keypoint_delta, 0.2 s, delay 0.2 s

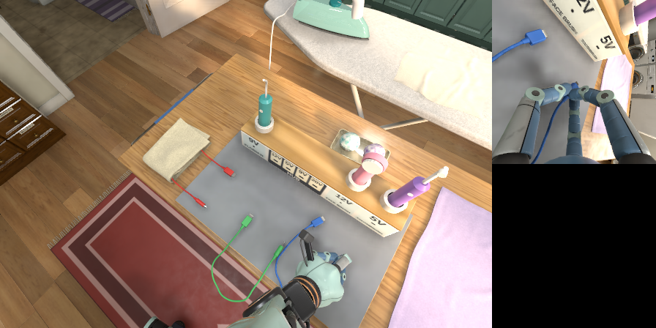R 192 600 53, 65 64 40, 73 -38 -57, 2, tips 0 -13 146, -1 0 139, -11 7 145. Base. Camera 661, -3 89 45, 100 3 0

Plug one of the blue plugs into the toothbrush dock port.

R534500503486498517482501527t500514492i496497497m512484489
